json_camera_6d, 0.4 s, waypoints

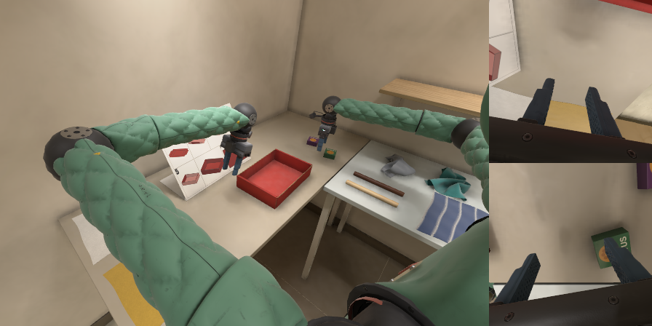R 395 -93 1209, -3 81 58, 50 -49 72, 83. L -54 24 897, -25 90 35, 75 41 -52, 41. Base. Camera 701, 3 -82 -58
{"right": {"position": [0.395, -0.093, 1.209], "rotation": [-0.866, -0.314, 0.390, 0.500, -0.488, 0.716], "gripper": 0.083}, "left": {"position": [-0.054, 0.024, 0.897], "rotation": [0.613, -0.127, 0.780, 0.748, 0.411, -0.521], "gripper": 0.041}, "base": [0.000, 0.000, 0.000]}

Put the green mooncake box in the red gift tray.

{"right": {"position": [0.460, -0.088, 1.255], "rotation": [-0.910, -0.265, 0.320, 0.414, -0.519, 0.748], "gripper": 0.090}, "left": {"position": [-0.097, 0.040, 0.811], "rotation": [0.551, 0.083, 0.830, 0.739, 0.412, -0.532], "gripper": 0.041}, "base": [0.000, 0.000, 0.000]}
